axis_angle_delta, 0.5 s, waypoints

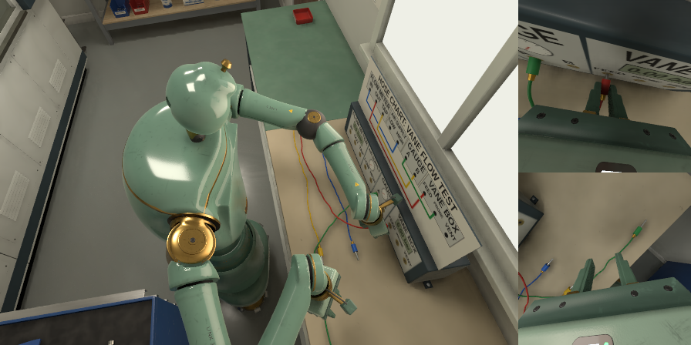R 413 -323 969, 38 -18 -91, -42 -91 0, 38. L 608 -65 880, 48 8 -87, 17 -99 0, 14. Base. Camera 284 -442 1813, -8 53 -84, 100 4 -8

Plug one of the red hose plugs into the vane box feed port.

right position: 0.1 0.0 -0.1; rotation: -0.08 -0.18 0.98 0.5
left position: 1.7 0.4 0.0; rotation: 0.14 -0.91 -0.40 0.7; gripper: 0.0
base: 0.0 0.0 0.0
